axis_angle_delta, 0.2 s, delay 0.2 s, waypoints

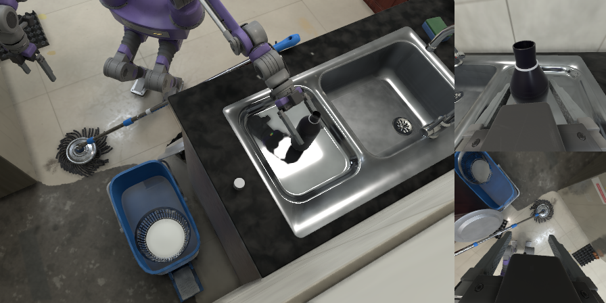R 550 -82 808, 0 0 -100, 0 -100 0, 80. L 493 804 846, 51 76 -41, 83 -56 0, 80. Camera 1026 652 1751, -40 -7 -92, -30 95 6

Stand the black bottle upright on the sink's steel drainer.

right position: 0.0 0.0 0.0
left position: -2.7 -4.0 2.7; rotation: -0.89 0.46 0.00 0.1
